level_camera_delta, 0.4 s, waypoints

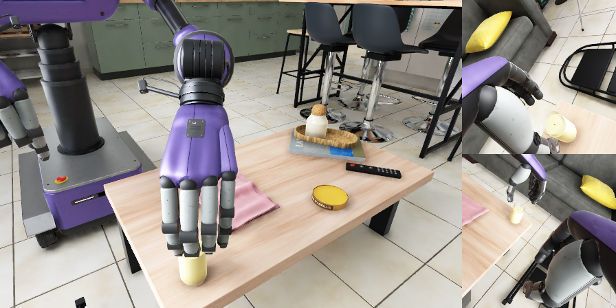R -465 318 627, 12 99 12, 69 0 -73, 30, tips 26 43 218, 27 121 220, 10 76 130, -17 70 116, -37 68 104. L -87 418 470, 0 100 0, 2 0 100, 102, tips 26 -18 218, 37 -146 219, 7 -146 219, -22 -147 213, -48 -151 191. Camera 584, 0 48 88, 100 0 0

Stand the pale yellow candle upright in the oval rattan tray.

R500500500500500500501t500500500i501500499m500500500r500500500l500500500 L497534498501500500490t500495500i500505500m500505500r500506500l500508500
